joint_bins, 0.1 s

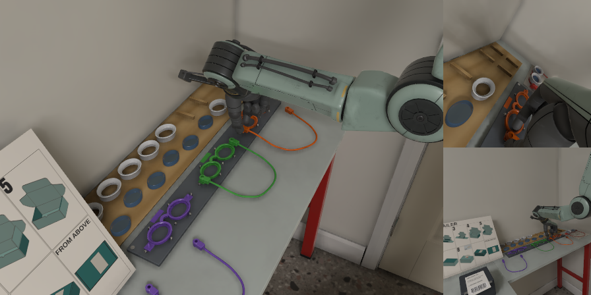R joints 4 12 76 -38 -86 87, 561 -157 784, -1 -2 -100, 2 -100 2, 8, tips 19 37 148, 21 75 150, 8 53 87, -13 48 79. Torso joints 736. Base. Camera 218 587 1428, 36 -66 -66, -88 -47 0

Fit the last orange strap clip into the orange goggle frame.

129 127 133 128 125 125 19 128 128 128 128 128 128 128 128 128 128 128 128 128 128 128 128
